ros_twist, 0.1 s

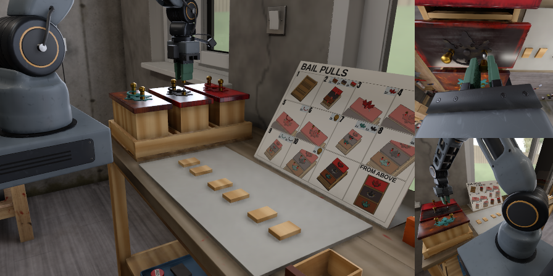R 514 128 210, 0 0 -100, 9 -100 0, 17. Base. Camera -81 -795 376, 56 76 -32, 80 -60 0

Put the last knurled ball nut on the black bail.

twist: {linear: {x: 0.000, y: 0.001, z: -0.016}, angular: {x: 0.00, y: 0.00, z: 0.00}}
gripper: {position: 0.000}
cmd_vel: {linear: {x: 0.000, y: 0.000}, angular: {z: 0.00}}
